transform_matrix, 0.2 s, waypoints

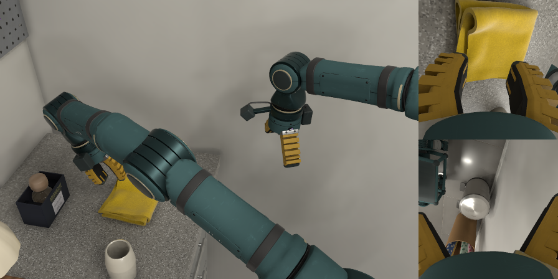R 475 303 167, 0 0 -100, 92 40 0, 87. L 393 695 86, 4 -40 -92, 0 -92 40, 41. Camera -295 315 782, 77 16 -62, 20 -98 0
right matrix: -0.403 0.915 0.004 0.475 0.915 0.403 0.003 0.303 0.001 0.004 -1.000 0.167; gripper: 0.087
left matrix: 0.999 0.002 0.044 0.393 0.019 -0.917 -0.398 0.695 0.040 0.399 -0.916 0.086; gripper: 0.041

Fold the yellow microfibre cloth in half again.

right matrix: -0.394 0.919 0.005 0.475 0.919 0.394 0.016 0.303 0.013 0.011 -1.000 0.168
left matrix: 1.000 -0.008 0.004 0.409 -0.008 -1.000 -0.020 0.665 0.004 0.020 -1.000 0.097; gripper: 0.040
